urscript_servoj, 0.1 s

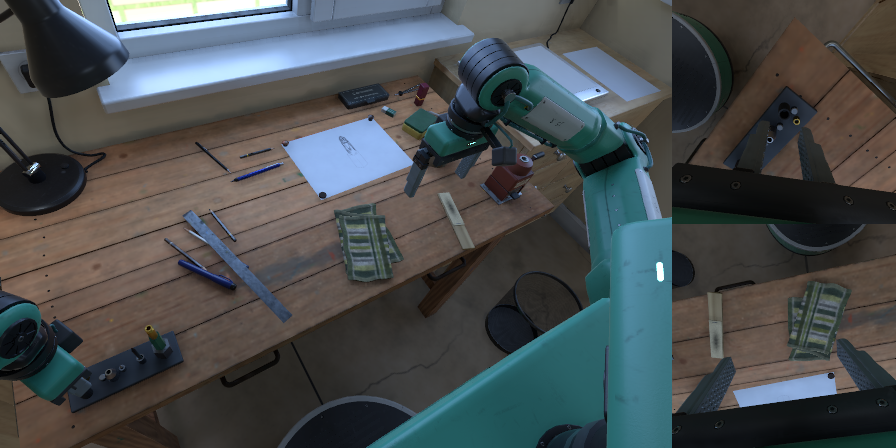R joints 84 52 -58 124 -76 115 -105, 441 -238 229, 0 0 -100, 0 100 0, 110. L joints 74 82 -73 127 89 -92 -15, 423 396 83, 0 0 -100, 87 50 0, 32. Torso joints 483. Base. Camera 158 205 699, 46 -39 -80, -48 -87 14
servoj([1.4744, 0.9054, -1.0040, 2.1703, -1.3309, 2.0062, -1.8406]) # right
rq_move(0) # right
servoj([1.2894, 1.4267, -1.2698, 2.2196, 1.5520, -1.6115, -0.2632]) # left
rq_move(181) # left
set_torso([0.483])
set_base([0.000, 0.000, 0.0000])

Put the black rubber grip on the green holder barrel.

servoj([1.2486, 1.4339, -1.2909, 2.2209, 1.5123, -1.5641, -0.2682]) # left
rq_move(185) # left
set_base([0.000, 0.000, -0.0006])
